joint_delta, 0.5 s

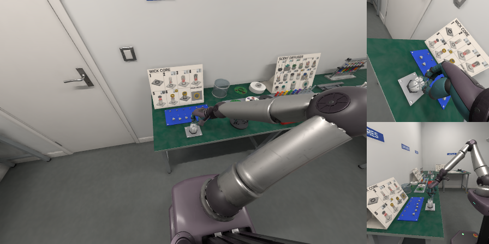R joints 69 36 64 123 -8 11 -45, 476 -13 906, 5 1 -100, 83 56 5, 9, tips 15 35 124, 24 60 125, 6 60 126, -10 41 61, -22 40 55. Torso joints 638. Base. Head -9 52. Camera 16 141 1517, 61 -9 -78, -15 -99 0

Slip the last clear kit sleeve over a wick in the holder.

R490508487502495489498491t501505499i499497499m500498499r500500500l500500500
